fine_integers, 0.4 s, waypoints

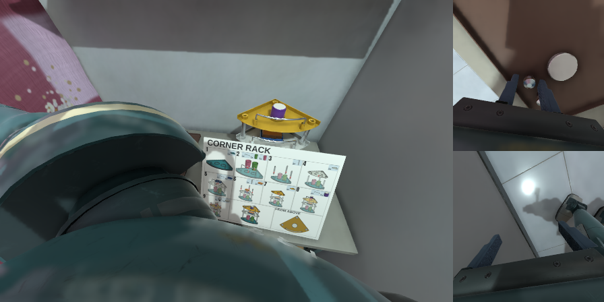R 32 -377 443, 1 -3 -100, -53 85 -3, 110. L 5 526 832, 0 0 -100, 100 -1 0, 38. Base. Head 52 46. Camera 79 63 1387, 43 55 -72, 78 -62 0
3173,-37667,44325,-8591,30169,-476,11000,470,52614,83245,22317,22100,-8,3797,0,0,0,9014,8009

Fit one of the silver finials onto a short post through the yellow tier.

3207,-37684,44334,-8595,30167,-483,11000,485,52612,83238,22324,22100,-13,0,8,0,-1,9011,8008
